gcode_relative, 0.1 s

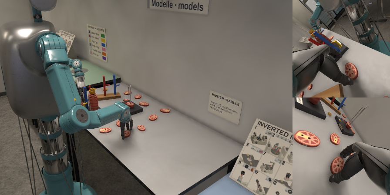R 358 -229 14, 1 1 -100, 71 70 2, 80, tips 15 -1 124, 22 94 126, 4 94 125. L 264 262 58, 0 -2 -100, 5 100 -2, 82, tips 15 2 125, 21 -95 126, 4 -95 125. Base. Camera -146 -1298 750, 46 79 -41, 86 -51 0

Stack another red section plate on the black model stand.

T1 G91 G1 X0.0 Y0.0 Z0.0 A0.0 B0.0 C0.0 S79.3
T2 G91 G1 X0.1 Y0.0 Z-6.3
